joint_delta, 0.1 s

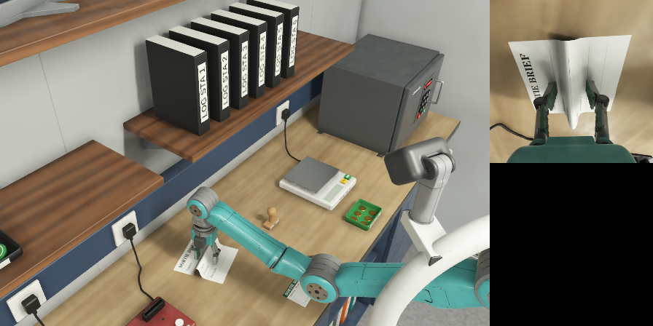R joints -54 55 58 0 -112 81, 752 624 914, 0 0 -100, -46 -89 0, 51. Camera -235 647 2029, 79 -12 -60, -14 -99 1

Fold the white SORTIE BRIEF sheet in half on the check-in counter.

R500497501500502500491
